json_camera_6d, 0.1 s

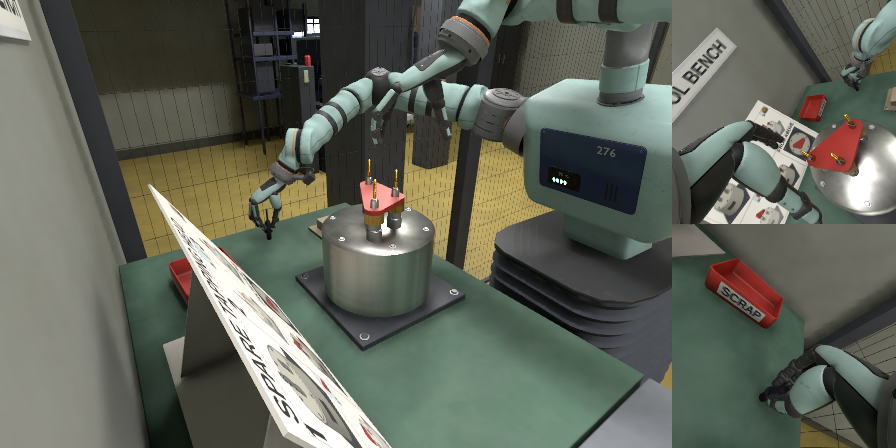R -163 2 884, 4 89 44, -96 16 -24, 9, tips 13 27 105, 18 48 106, 4 49 105. L 108 -125 524, 3 89 45, 99 -7 8, 81, tips 13 11 103, 17 -90 104, 3 -90 105. Base. Camera 429, -3 -90 -44
{"right": {"position": [-0.163, 0.002, 0.884], "rotation": [0.285, 0.417, -0.863, -0.958, 0.160, -0.239], "gripper": 0.009, "thumb": [0.013, 0.027, 0.105], "index": [0.018, 0.048, 0.106], "middle": [0.004, 0.049, 0.105]}, "left": {"position": [0.108, -0.125, 0.524], "rotation": [-0.107, -0.441, 0.891, 0.994, -0.070, 0.084], "gripper": 0.081, "thumb": [0.013, 0.011, 0.103], "index": [0.017, -0.090, 0.104], "middle": [0.003, -0.090, 0.105]}, "base": [0.000, 0.000, 0.000]}

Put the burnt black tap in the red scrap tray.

{"right": {"position": [-0.163, 0.002, 0.884], "rotation": [0.285, 0.417, -0.863, -0.958, 0.159, -0.239], "gripper": 0.008, "thumb": [0.013, 0.027, 0.104], "index": [0.018, 0.049, 0.105], "middle": [0.004, 0.044, 0.105]}, "left": {"position": [0.137, -0.117, 0.483], "rotation": [-0.202, -0.426, 0.882, 0.979, -0.119, 0.166], "gripper": 0.081, "thumb": [0.013, 0.011, 0.103], "index": [0.017, -0.090, 0.104], "middle": [0.003, -0.090, 0.105]}, "base": [0.000, 0.000, 0.000]}
